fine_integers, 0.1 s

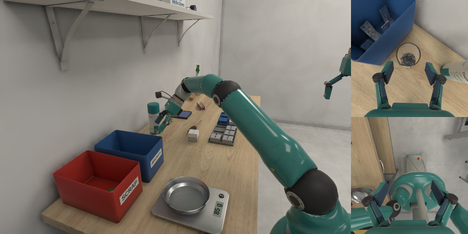R 364 72 302, 0 0 -100, 0 -100 0, 96. L 337 751 122, -39 51 -77, 79 61 0, 74. Camera -405 353 522, 85 36 -39, 37 -93 -3
36400,7178,30246,-31415,14,19,9600,33697,75127,12239,-11011,-22280,-3969,7418

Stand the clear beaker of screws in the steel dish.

36421,7178,30237,-31415,14,12,9600,33621,75080,12102,-11019,-22284,-3966,7419
